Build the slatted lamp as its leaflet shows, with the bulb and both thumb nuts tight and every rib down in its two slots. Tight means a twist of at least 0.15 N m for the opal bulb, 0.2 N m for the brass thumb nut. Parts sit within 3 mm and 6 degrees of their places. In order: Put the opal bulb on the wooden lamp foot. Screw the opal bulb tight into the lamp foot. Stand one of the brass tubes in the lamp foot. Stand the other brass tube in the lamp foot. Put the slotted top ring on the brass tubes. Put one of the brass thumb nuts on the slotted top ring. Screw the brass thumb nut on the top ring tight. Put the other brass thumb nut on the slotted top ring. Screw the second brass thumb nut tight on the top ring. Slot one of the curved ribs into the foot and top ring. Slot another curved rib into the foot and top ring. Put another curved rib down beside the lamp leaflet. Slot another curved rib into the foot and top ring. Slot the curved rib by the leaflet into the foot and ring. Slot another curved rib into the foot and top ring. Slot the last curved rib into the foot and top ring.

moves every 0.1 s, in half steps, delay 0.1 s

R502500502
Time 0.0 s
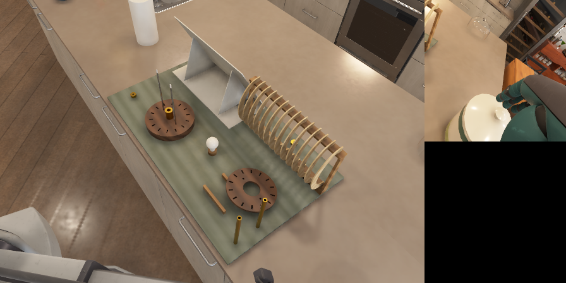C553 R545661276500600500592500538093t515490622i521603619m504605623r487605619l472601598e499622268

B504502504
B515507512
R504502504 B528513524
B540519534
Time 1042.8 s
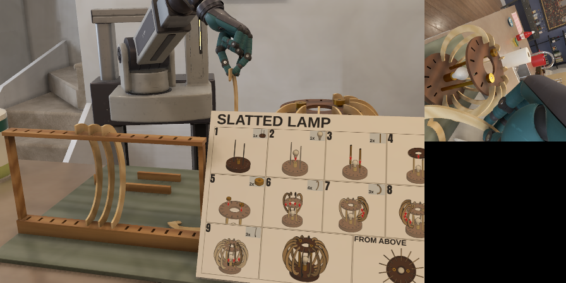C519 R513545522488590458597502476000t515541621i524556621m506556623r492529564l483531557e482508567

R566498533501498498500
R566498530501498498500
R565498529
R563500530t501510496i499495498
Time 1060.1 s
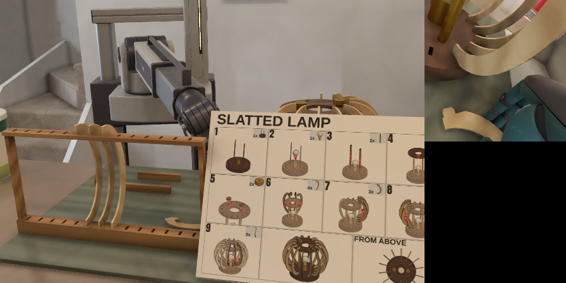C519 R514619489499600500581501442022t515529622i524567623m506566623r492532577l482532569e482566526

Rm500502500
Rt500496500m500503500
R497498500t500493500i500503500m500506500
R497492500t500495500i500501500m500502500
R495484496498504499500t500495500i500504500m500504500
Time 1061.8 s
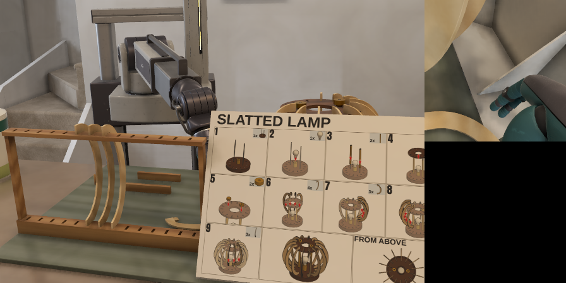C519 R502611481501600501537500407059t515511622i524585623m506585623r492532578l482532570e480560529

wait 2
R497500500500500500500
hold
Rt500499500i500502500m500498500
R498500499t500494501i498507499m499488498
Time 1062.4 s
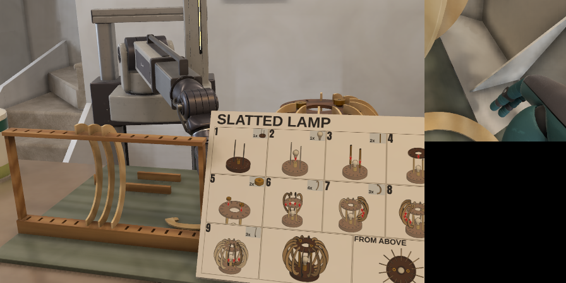C519 R501612480500600500533500406060t515510622i524585623m506585623r492532578l482532570e481560529

Rt500487501i495514498m498472490
Rt500483500i494516496m499461476
Rt500485499i494512496m501465469
Rm501481480
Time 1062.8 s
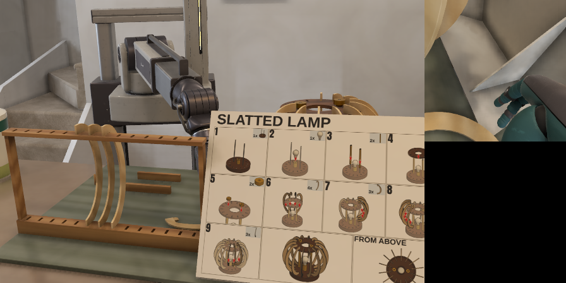C519 R501612480500600500533500406065t515494622i517601619m505545602r492532578l482532570e481560529

Rm501493491
Rm501497493
Rt500501500i500499500
Rt500505500i500496501m500498495
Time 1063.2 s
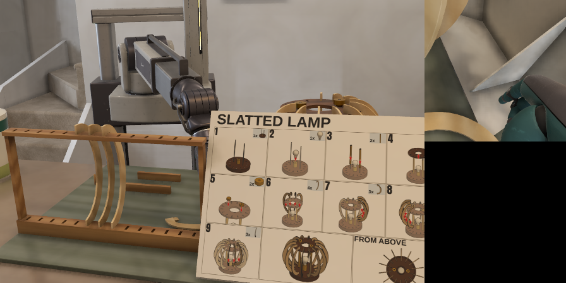C519 R501612480500600500533500406066t515490622i516603619m506538590r492532578l482532570e481560529

Rt501508500i500493502
Rt500510500i499492502
Rt500510499i499491502
Rt500510494i500490496
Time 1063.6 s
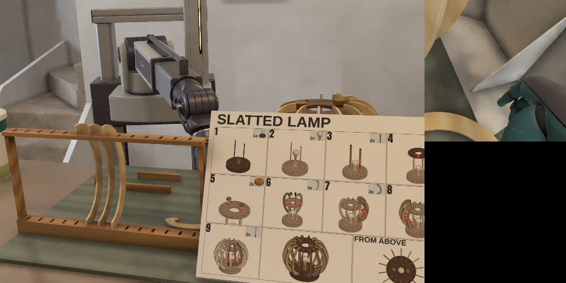C519 R501612480500600500533500406050t515501622i515594621m506536587r492532578l482532570e481560529

Rt500511488i500489491
Rt500510487i501489485
Rt501510490i502490488
Rt501509493i502490492
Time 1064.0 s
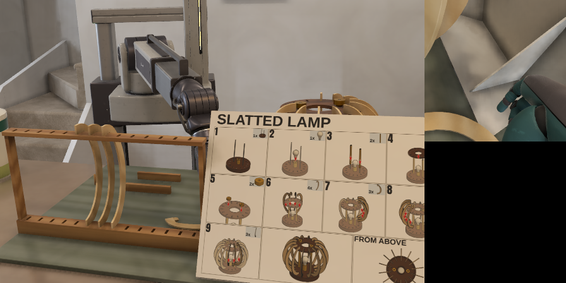C519 R501612480500600500533500406031t515513610i515581610m506536587r492532578l482532570e481560529

Rt501505497i501496497
Rt501505498i500498499
Rt500501500i500498500
Rt500504499i500495499m500499498r500499498l501500499
Rt500501499i500498500m501500500r499500500l500500501
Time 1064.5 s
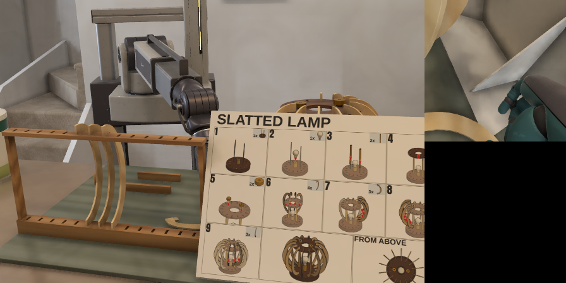C519 R501612480500600500533500406019t517521605i517574605m506536587r492532578l482532570e481560529

Rt500502499i500498499m501500500l500501500
Rt500500499i500501500m500501501r500500501l500501501
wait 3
R498502499
R495504496498502499500
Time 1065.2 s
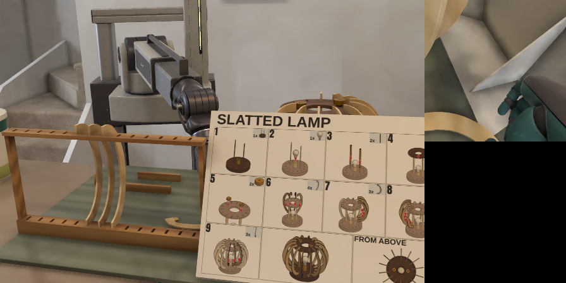C519 R501612480500600500533500406017t517523604i517573605m506537587r492531579l482533570e481560529

R495508493
R495510493497502497500
R497510495
R497510497
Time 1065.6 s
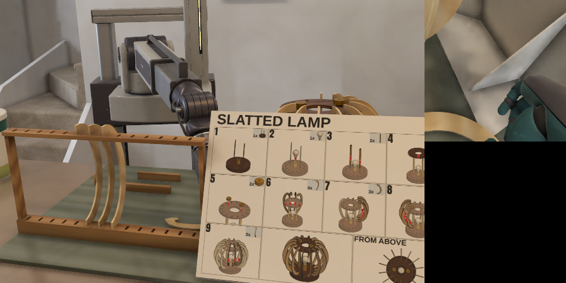C519 R500614479501600498532498405017t517523604i517573605m506537587r492531579l482533570e480562529

R497512497
R498512499
R498510499
R498510499
